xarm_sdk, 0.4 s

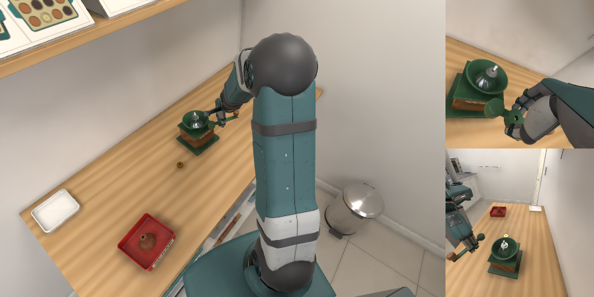R 613 -88 174, 1 0 -100, 98 -18 1, 25, tips 16 23 124, 24 63 125, 7 63 126. Camera 10 145 803, 58 -23 -78, -37 -93 0
arm.set_servo_cartesian([613.2, -88.4, 173.8, 179.7, 0.0, 79.4])
arm.set_gripper_position(222)
arm.move_thumb(15.8, 23.1, 124.2)
arm.move_index(23.9, 63.4, 125.3)
arm.move_middle(7.0, 62.9, 125.6)

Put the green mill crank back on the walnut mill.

arm.set_servo_cartesian([677.7, -23.0, 203.3, 179.9, 0.1, 86.5])
arm.set_gripper_position(88)
arm.move_thumb(17.7, 53.9, 113.3)
arm.move_index(21.5, 48.8, 119.9)
arm.move_middle(5.7, 46.8, 118.2)
